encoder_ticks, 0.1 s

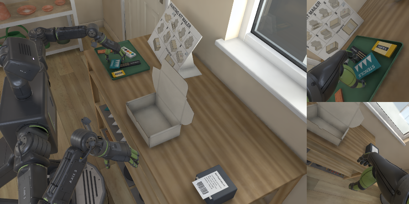R joints 123 89 -84 133 93 -89 40, 338 -325 953, 0 -1 -100, 100 8 0, 78, tips 15 1 124, 21 93 126, 4 93 126, -12 94 122, -27 93 108. L joints 95 93 -91 102 95 -55 -7, 440 465 825, 5 -1 -100, -97 26 -5, 69, tips 15 -5 124, 24 -89 125, 6 -89 126, -10 -40 66, -21 -39 60. Torso joints 234. Base. Camera 290 -902 1843, 20 68 -71, 97 -26 2
3445,3061,1090,3560,3105,1032,2500,78,15,1,124,21,93,126,4,93,126,-12,94,122,-27,93,108,3134,3104,1010,3211,3127,1424,1972,69,15,-5,124,24,-89,125,6,-89,126,-10,-40,66,-21,-39,60,234,0,0,2048

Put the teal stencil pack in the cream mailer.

3445,3060,1090,3559,3105,1032,2501,78,15,1,124,21,93,126,4,93,126,-12,93,122,-27,95,108,3134,3099,1011,3207,3125,1414,1972,65,15,-9,124,24,-87,125,6,-88,125,-10,-40,65,-21,-39,60,234,0,0,2048
